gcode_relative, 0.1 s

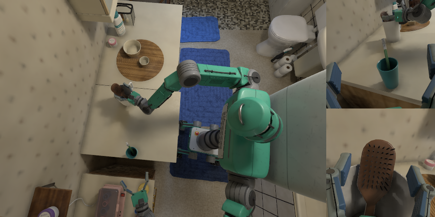R 746 -140 171, 94 -34 -2, -34 -94 0, 84. L 534 328 212, 50 -86 -6, -87 -50 0, 116. Camera 414 167 1091, 4 -25 -97, -98 -19 0

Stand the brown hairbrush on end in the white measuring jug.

T1 G91 G1 X-4.8 Y1.0 Z0.5
